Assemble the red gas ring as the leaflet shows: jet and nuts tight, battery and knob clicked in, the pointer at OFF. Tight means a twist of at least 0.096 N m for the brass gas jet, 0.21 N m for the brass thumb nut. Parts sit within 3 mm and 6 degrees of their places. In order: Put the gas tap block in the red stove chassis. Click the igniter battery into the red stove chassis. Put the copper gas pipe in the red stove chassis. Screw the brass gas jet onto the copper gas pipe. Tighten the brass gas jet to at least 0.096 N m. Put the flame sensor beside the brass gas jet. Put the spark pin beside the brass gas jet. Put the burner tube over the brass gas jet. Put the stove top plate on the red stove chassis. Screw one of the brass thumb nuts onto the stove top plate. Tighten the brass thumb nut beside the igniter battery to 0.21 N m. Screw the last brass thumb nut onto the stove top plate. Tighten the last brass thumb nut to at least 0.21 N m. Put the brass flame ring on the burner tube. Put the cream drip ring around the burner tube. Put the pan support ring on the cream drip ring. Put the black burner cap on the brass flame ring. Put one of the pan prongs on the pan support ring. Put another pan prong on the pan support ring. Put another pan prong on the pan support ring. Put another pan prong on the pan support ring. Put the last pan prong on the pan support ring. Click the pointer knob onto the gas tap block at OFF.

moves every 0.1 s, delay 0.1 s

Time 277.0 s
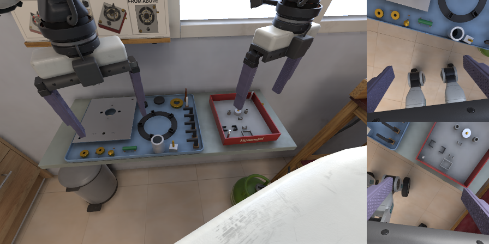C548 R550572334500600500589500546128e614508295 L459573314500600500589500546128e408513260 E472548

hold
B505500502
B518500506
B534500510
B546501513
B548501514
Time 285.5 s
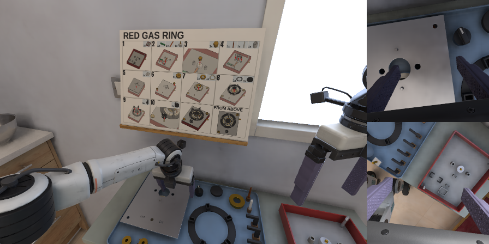C530 R577578315500600500598500520128e628515260 L491635363507595530597500476104e438555287 E488531

E474570
hold
hold
hold
hold
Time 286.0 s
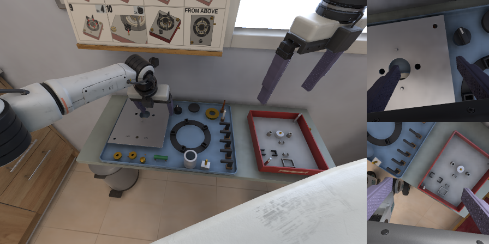C552 R564571327500600500594500533128e622507280 L473627364503595531599500490104e431547282 E480552

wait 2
L500501500
L501507502
L501512503
L501514504
L501514504
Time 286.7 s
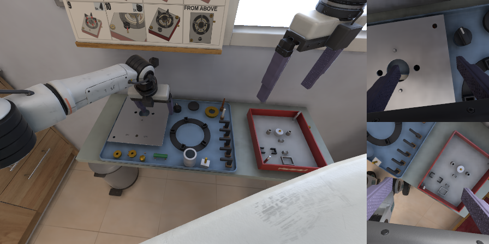C552 R564570328500600500594500533128e622507280 L473630365503595531599500490104e433549282 E480552

L501511503
L500508502
L501507502
L500506502
hold
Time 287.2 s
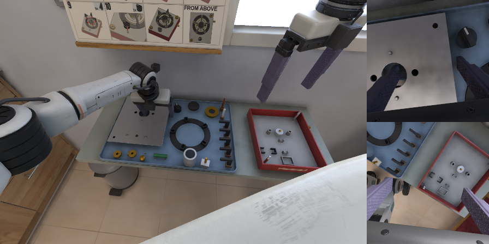C552 R564570328500600500594500533128e622507280 L474636366503595531599500490104e437552281 E480552

L499501498
hold
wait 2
L500500500500500500460
L500500500500500500460
L500500500500500500460
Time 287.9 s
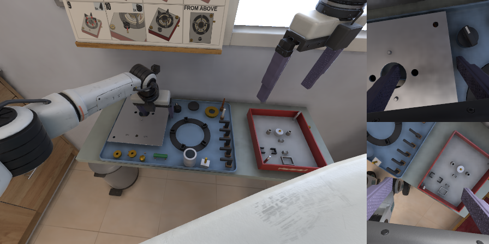C552 R564570328500600500594500533128e622507280 L473636366503595531599500490104e436552281 E480552

hold
L500500500500500500460
L499500500500500500490
L499500500500500500490
L500500500500500500490
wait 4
L500499500
L500498499
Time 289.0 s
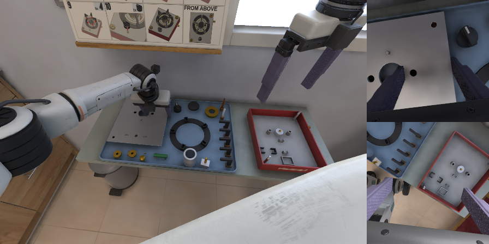C552 R564570328500600500594500533128e622507280 L473636366503595531599500490081e436552281 E480552

L500496499
L500495500
L500495500
L499495499
L499494498
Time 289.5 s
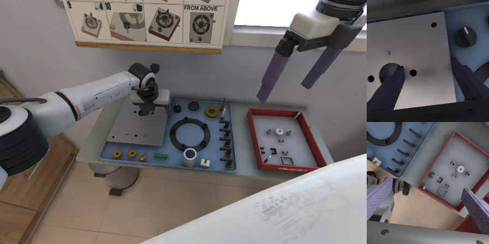C552 R564570328500600500594500533128e622507280 L474635365504595531599499490081e434552281 E480552

L499494498
L500493498
L500492498500500502500
L500493498
L500494498
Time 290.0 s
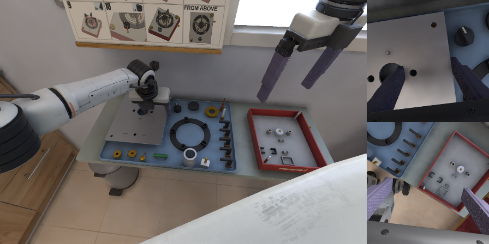C552 R564570328500600500594500533128e622507280 L474632364503595531599500490081e432549281 E480552

L499494498499500501500
L499494498
L500496498
hold
hold
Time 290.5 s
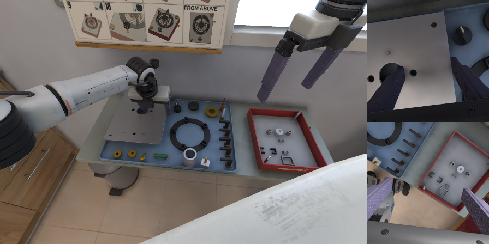C552 R564570328500600500594500533128e622507280 L474630364503595531599500490081e432548281 E480552

hold
R491505498500506500460 L494496497
R482511497500512500460 L489494495
R478513497500515500460 L486493494
R478513497500515500500 L487494494
R478513497500514501460 L488493494
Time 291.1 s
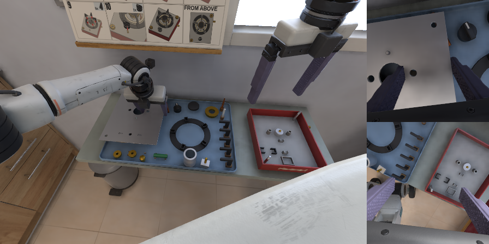C552 R556575327501600500599499516098e616500284 L469628362503595531599500490081e425546280 E480552

R478512497500514501460 L488493494
R479512496500514501467 L487493494
R479512496500515501500 L486494494
R479512497501515501500 L482494495
R479512497501514500500 L477495495
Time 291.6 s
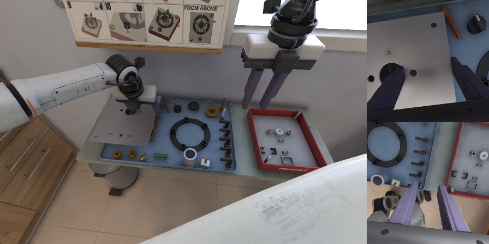C552 R545582325500600500599500488036e606493290 L462625359503595531599500490081e416544278 E480552

R479512497500514500500 L474495495
R479512497500514501500 L473496495
R479512497500514501500e482498514 L474496495
R479512497500514501500e485504517 L474496495
R479513498500515501500e485506517 L473495495
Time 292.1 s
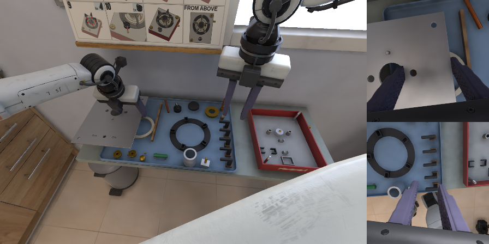C552 R534588323501600500593499464036e596489296 L449624356503595531599500490081e407543274 E480552

R479513497500515501500e484507516 L473496495
R478513497500514500500e483509516 L474496495
R478512497500514500500e483510516 L475495495
R479512497501515501500e484510515 L474495495
R479512497501515501500e484510514 L473495495
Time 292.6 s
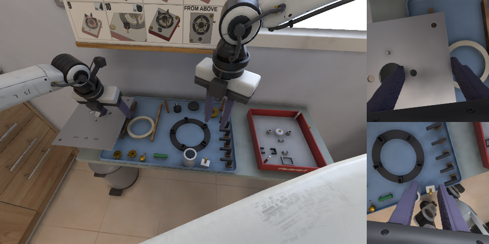C552 R522596322501600499580499440036e586493305 L435622354503595531599500490081e398542268 E480552

R479512497500514501500e483511514 L474496494
R479512497500514500500e483513513 L474496494
R479512496500515500500e484516514 L474495495
R479512496500515501500e488524516 L474495495
R480512497500514501500e492531517 L476496496
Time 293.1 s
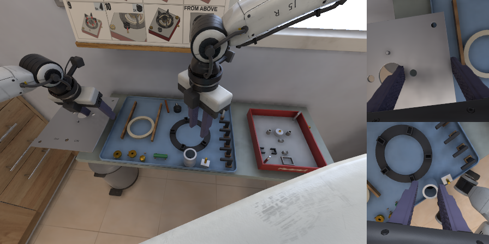C552 R510602320501600500560499420036e576500313 L420621351503595531599500490081e391541262 E480552

R485511498500511501500e495530513 L481499497
R492506499500506501500 L489500498
hold
hold
hold
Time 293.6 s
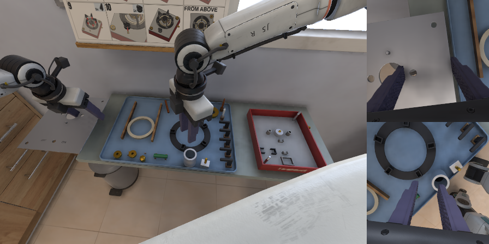C552 R504607320500600499546500411036e573511319 L412620350503595531599500490081e388541259 E480552

L500498500
L500498500
R500499499
L500498500
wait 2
R501501499e501504501 L500498499
R501505499e501508501 L500497499e499499499
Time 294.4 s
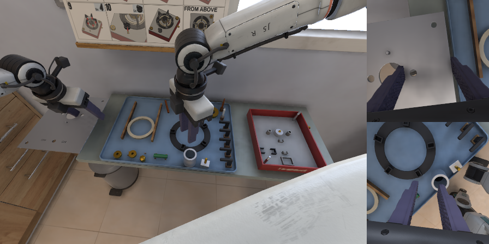C552 R504607319500600499546500411036e574511319 L412620350503595531599500490081e388541259 E480552

R500510500e500511500 Le498502499
R500514500e499514500 L500499500e499506499
R500514500e499515500 Le498508500
R500513500e500514500 Le499506499
R500510500e499512500 L500499499e499505499
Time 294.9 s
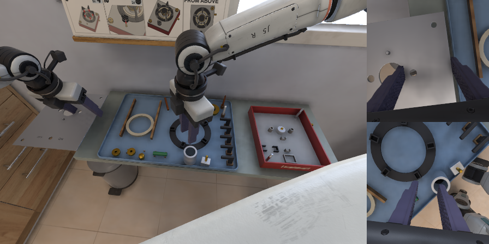C552 R504607319500600499546500411036e574512319 L412615350503595531599500490081e388538258 E480552

R500506500
hold
hold
L500499500
hold
hold
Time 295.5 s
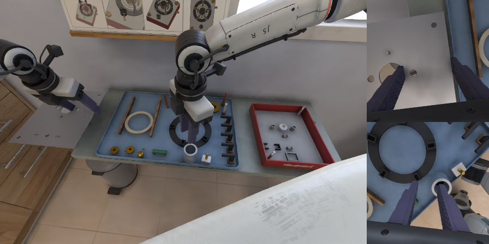C552 R504607319500600499546500411036e574512319 L412612350503595531599500490081e387537258 E480552

R504502497500494500497
R508503494501487500507
R510504492501485500500
R511504492500485500500
R511504493500485499500e504494496
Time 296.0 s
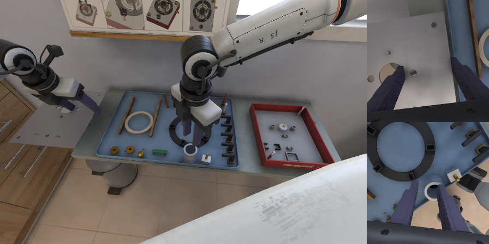C552 R507609317499600500562501421033e576512318 L412612350503595531599500490081e387537258 E480552

R510503493500485499500
R509503492500485500500
R510504492500485500500
R511504492500485500500
R510504492500485500500
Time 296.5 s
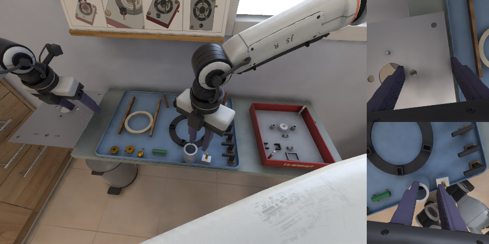C552 R512610313500600501582500442033e580510317 L412611350503595531599500490081e387537258 E480552

R510504492500485500500
R510503493500485500500e505497497
R510503493500485499500e503492496
R509504493500486499500
R506502495500491500500
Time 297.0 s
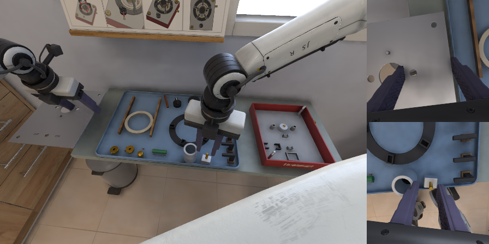C552 R518612309500600501595500468033e584509315 L412611350503595531599500490081e387536258 E480552

hold
hold
hold
R500507500
R500513500
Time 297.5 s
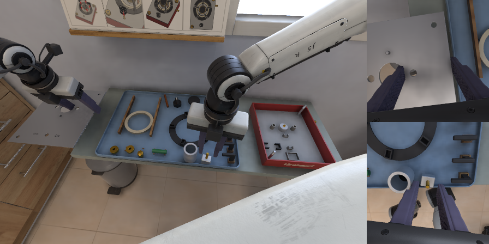C552 R519612308500600501596500473033e585509314 L412611350503595531599500490081e387537258 E480552

R500515500
R499514501
R500515501
R500514501
R500510500500501500500
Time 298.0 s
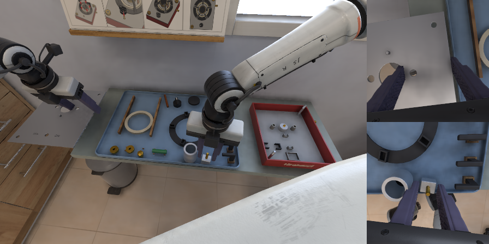C552 R519621308500600500596500473033e582512317 L412611350503595531599500490081e387537258 E480552

R500506500
R500505500
R501505499e496498501
R500505499
R500504500
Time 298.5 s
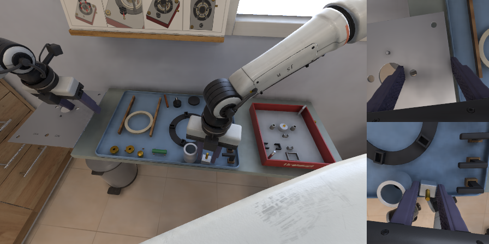C552 R519625308500600501596500472033e579514318 L412611350503595531599500490081e387537258 E480552

R500503500
hold
hold
R501503500e496497500
R501504500
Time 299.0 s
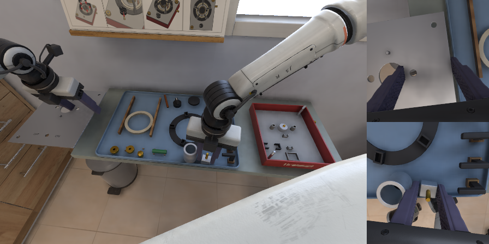C552 R519625308499600501596501472033e579513318 L412611350503595531599500490081e387537258 E480552

hold
R502504500499500498500
hold
hold
R501504500500500499467
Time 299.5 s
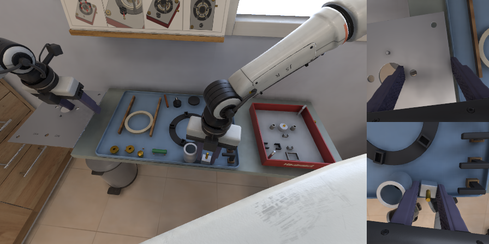C552 R519625308499600500596501472033e579513318 L412611350503595531599500490081e387537259 E480552

hold
hold
hold
hold
hold
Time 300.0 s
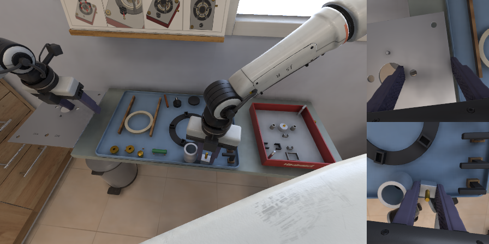C552 R518625308499600501596501472029e579513318 L412611350503595531599500490081e387537258 E480552

hold
hold
R503500499
R503496499
R501491500
R500488500
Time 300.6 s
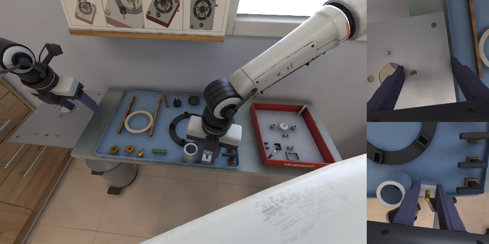C552 R519624308500600500596500472029e578512318 L412611350503595531599500490081e387537258 E480552

R501485500
R501481500
R502479500
R502479501
R501479501
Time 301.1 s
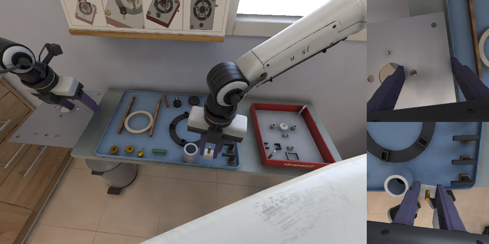C552 R520613308500600500596500472029e583506314 L412611350503595531599500490081e387537258 E480552

R503480500
R512484502500499500500
R521488504500498500500
R525491503499498500500
R527491503500498499500e532508485
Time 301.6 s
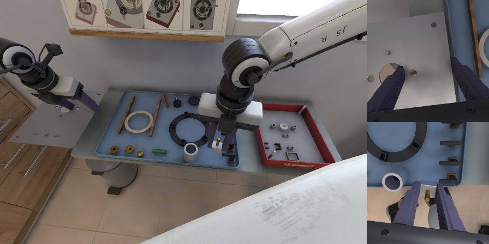C552 R527605309500600500597500475029e595504307 L412611350503595531599500490081e387537258 E480552

R532495502500498499500
R537498502500497499500
R539500501500496499500
R540500501500496499500
R540500501500497499500
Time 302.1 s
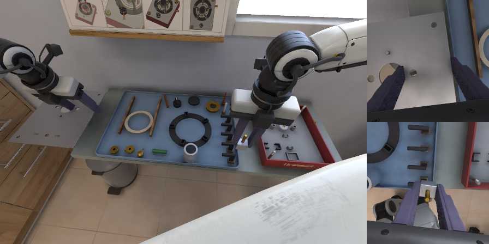C552 R547604310500600500598500480029e617516293 L412611350503595531599500490081e387537258 E480552

R540500501500497499500
R540500501501497499500
R539500501501497499500
R539500501500497498500e511559463
R540500502500497498500
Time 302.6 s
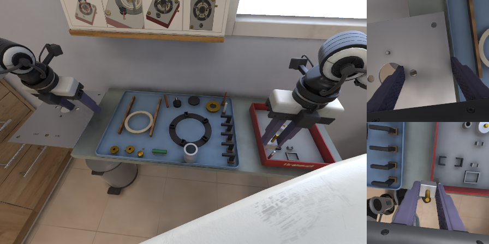C552 R568604311499600500599501487029e631548270 L412611350503595531599500490081e387537258 E480552

R541500502500497498500e501535467
R540501501500497498500e502519471
R531503500e503504478
R520506499e503498484
R515507500500500499500
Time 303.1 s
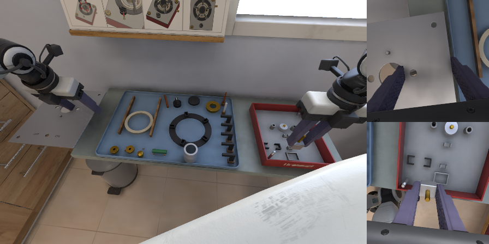C552 R585606311500600500600500491029e632559256 L412611350503595531599500490081e387537258 E480552

R514508500
R515508499
R513508499
R508510499
R503513499
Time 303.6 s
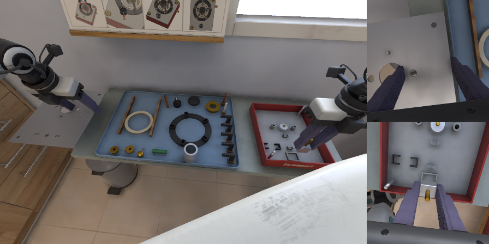C552 R591610311500600500600500491029e631562250 L412611350503595531599500490081e387537258 E480552

R501514499
R500514500
R500514500
R500514500
R500508500
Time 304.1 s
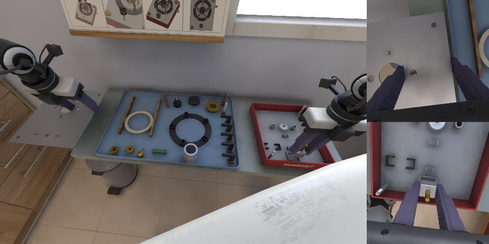C552 R592619310500600500600500491029e631563248 L412611350503595531599500490081e387537258 E480552

hold
hold
R500502500
R499504500
R499504500
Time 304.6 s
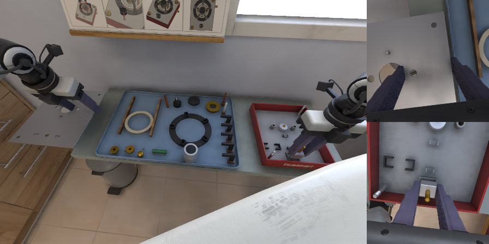C552 R591620310500600500600500491029e631563247 L412611350503595531599500490081e387537258 E480552

R500503500
R501504500
R500504500
R500504500
R500503500
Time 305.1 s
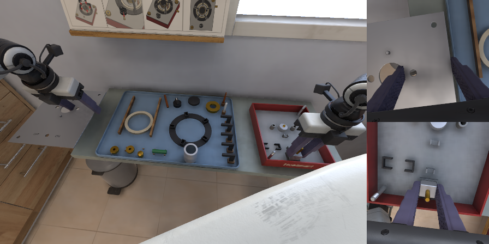C552 R591622310500600500600500491029e631563247 L412611350503595531599500490081e387537258 E480552

hold
hold
hold
R500501500
R500502500
R501503500
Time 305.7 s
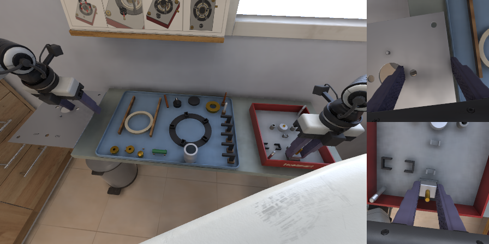C552 R591623310500600500600500491029e631563247 L412611350503595531599500490081e387537258 E480552

R501503499
hold
R501503499500500500500
hold
hold
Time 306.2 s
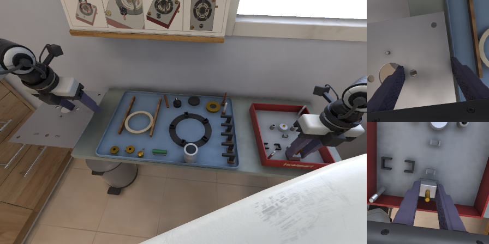C552 R592623311500600501600500491029e631564246 L412611350503595531599500490081e387537258 E480552

R501502500500500499515
R501502500500500499507
hold
R501501500
R500499500500500500500
hold
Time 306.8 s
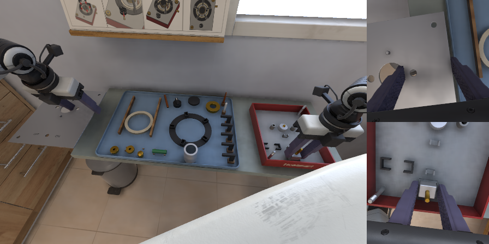C552 R592624310500600500600500491036e631563247 L412611350503595531599500490081e387537258 E480552

hold
hold
R500492499
R500483499
R500479500
R500480500
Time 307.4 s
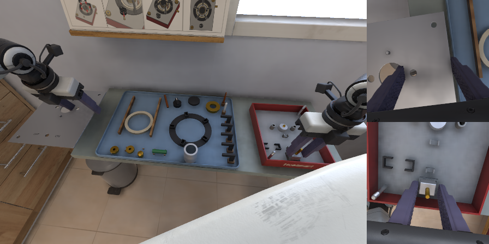C552 R592620310500600501600500491036e631563247 L412611350503595531599500490081e387537258 E480552

R500480500
R500481500
R500489500
hold
R500500500
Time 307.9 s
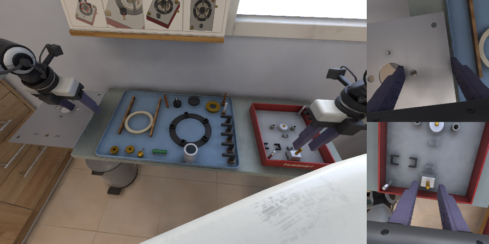C552 R591610310500600501600500491036e631562249 L412611350503595531599500490081e387537258 E480552

hold
hold
hold
R497501500500500501500
R494501501500501502500
R491501501500502502500
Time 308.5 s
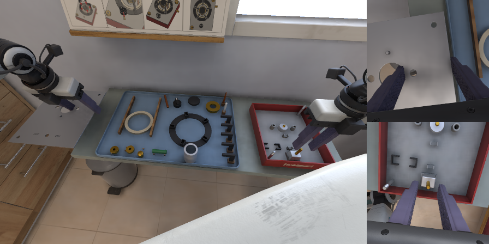C552 R591610311500600500600500491036e631562250 L412611350503595531599500490081e387537258 E480552

R487502502499502502500e498505508
R484502503499502503500
R482501503500503504500e497508510
R479501503500504504500e495511511
R477500503499504505500e494510513
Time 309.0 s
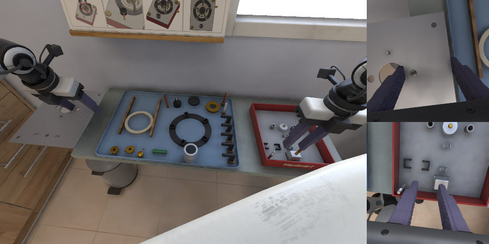C552 R582611312494600500599506486036e630565256 L412611350503595531599500490081e387536258 E480552

R475500504499504505500e494507514
R474500504499504505500e494508516
R472498503499504504500e493507518
R472497502498505504500e492506519
R472496503499505504500e492505520
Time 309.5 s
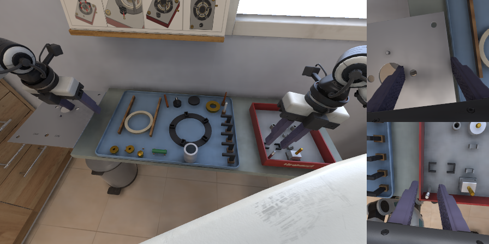C552 R568611314487599498597512477036e626568265 L412611350503595531599500490081e387537258 E480552

R472495502499505503500e492504520
R473494501498505503500
R475493501498505502500e491499521
R477493501498505501500
R478493500498506501500e492497521
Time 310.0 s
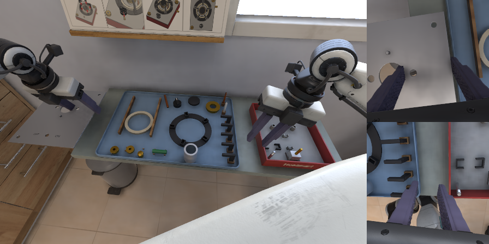C552 R553608315483598496593515468036e621569278 L412612350503595531599500490081e387537258 E480552

R481493500499506500500e494493520
R484492500499506499500e493491519
R486492499499507498500e493489518
R488493499499507498500e495487517
R491494499499507497500e496486516
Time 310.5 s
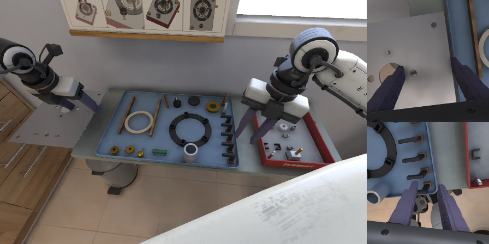C552 R544604315485599496589511456036e617564289 L412611350503595531599500490081e387537258 E480552

R494494500500508497500e496486514
R496494500500508497500e497486512
R498494500500508497500e497486510
R499495501500508496500e497485509
R500496500500507496500e498486508
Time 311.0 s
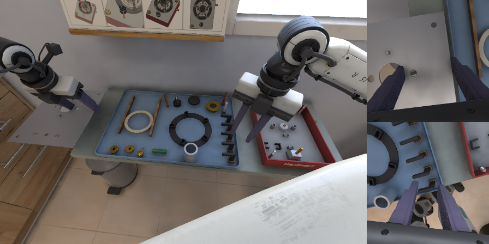C552 R541600315492600497582505443036e615555296 L412611350503595531599500490081e387536258 E480552

R501496500501507497500e499487506
R502496501501507497500e499489505
R502496501501506497500e499490505
R502497500500505498500
R502497500500504498500e500493502
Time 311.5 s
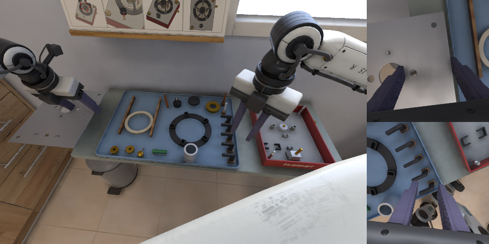C552 R542599315498600499575501434036e614551298 L412611350503595531599500490081e387537258 E480552

R502498501501504498500
R502499501501503499500
Re501496500
R501499500500501500500
hold
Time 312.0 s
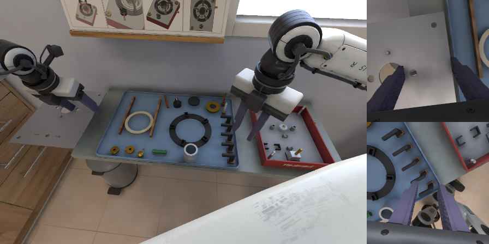C552 R543598315500600500571500429036e614548299 L412612350503595531599500490081e387537258 E480552

hold
hold
R483503500500506500496
R466507500500514500500
R460508501500516500500e464508528
